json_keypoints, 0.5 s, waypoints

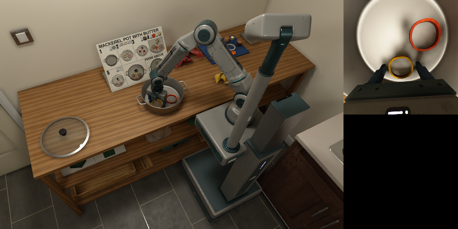R 388 353 17, 0 0 -100, -78 -63 0, 81. Base. Camera -474 727 1207, 51 -28 -81, -44 -90 3
{"arm": {"points": [387.5, 353.5, 137.1, 427.3, 385.0, 17.2, 348.5, 321.5, 17.1]}, "base": [0.0, 0.0, 0.000]}

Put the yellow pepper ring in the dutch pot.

{"arm": {"points": [387.7, 353.4, 162.3, 428.2, 385.9, 42.4, 348.2, 320.4, 42.2]}}
